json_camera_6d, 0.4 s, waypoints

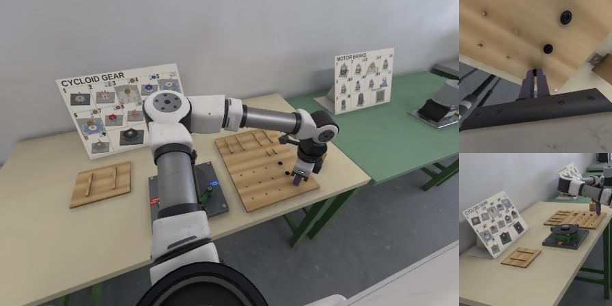R 227 92 620, 0 70 71, 50 -62 61, 8. Base. Camera 535, 0 -70 -72
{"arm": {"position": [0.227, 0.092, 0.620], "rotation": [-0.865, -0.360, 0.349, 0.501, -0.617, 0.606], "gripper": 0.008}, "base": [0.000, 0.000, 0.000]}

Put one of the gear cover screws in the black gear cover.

{"arm": {"position": [0.199, 0.049, 0.566], "rotation": [-0.903, -0.308, 0.300, 0.430, -0.645, 0.631], "gripper": 0.000}, "base": [0.000, 0.000, 0.000]}
